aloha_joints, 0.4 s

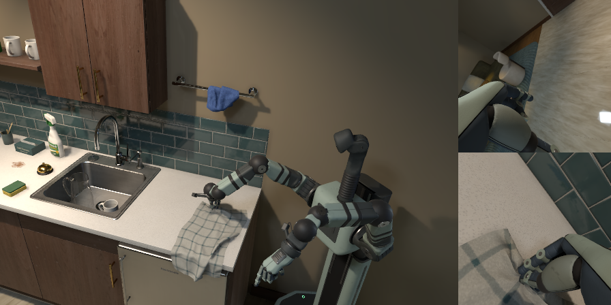R joints 127 15 -6 78 62 -49 72, 446 -474 926, 1 0 -100, -71 -71 -1, 0, tips 12 34 105, 21 38 104, 4 42 105, -10 38 102. L joints 155 12 23 72 35 -42 -24, 601 213 1193, 0 0 -100, -100 0 0, 61, tips 13 11 103, 13 -89 104, 6 -37 62, -8 -33 56. Torso joints 683. Camera 1137 791 2086, -45 -74 -50, -87 48 7
[2.705, 0.204, 0.393, 1.265, 0.614, -0.737, -0.428, 0.75, 0.013, 0.011, 0.103, 0.013, -0.089, 0.104, 0.006, -0.037, 0.062, -0.008, -0.033, 0.056, 2.212, 0.260, -0.101, 1.370, 1.076, -0.856, 1.263, 0.00, 0.012, 0.034, 0.105, 0.021, 0.038, 0.104, 0.004, 0.042, 0.105, -0.010, 0.038, 0.102, 0.683]

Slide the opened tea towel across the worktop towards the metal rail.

[2.706, 0.204, 0.393, 1.266, 0.614, -0.736, -0.427, 0.75, 0.013, 0.010, 0.103, 0.014, -0.089, 0.104, 0.006, -0.037, 0.062, -0.008, -0.033, 0.057, 2.311, 0.244, -0.167, 1.394, 1.104, -0.906, 1.169, 0.00, 0.015, 0.054, 0.097, 0.017, 0.030, 0.100, 0.004, 0.037, 0.103, -0.010, 0.038, 0.102, 0.683]
